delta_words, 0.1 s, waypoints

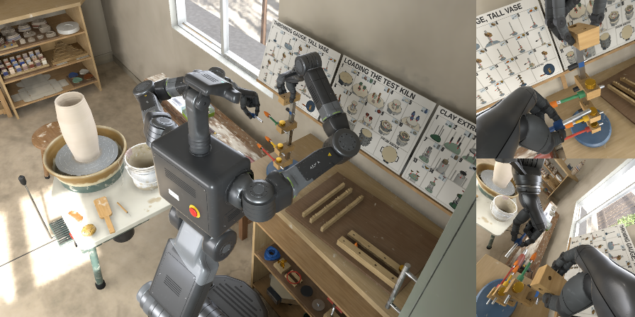R 191 893 1339, 11 99 7, -51 0 86, 31, tips 16 23 124, 24 69 125, 7 69 125, -10 43 56, -22 42 51. L 63 1005 1379, 28 93 -24, -83 11 -55, 5, tips 15 -33 124, 16 -60 126, 6 -45 63, -10 -43 56, -22 -42 51. Base. Camera 1315, 0 67 74, 100 0 0

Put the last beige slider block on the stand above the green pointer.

R down 6 close 14t501522494i499489497m499491497r500499500l500500500 L right 0 tipaway 0 close 5t502486496i502514495m500500500r500500500l500500500 B500500501
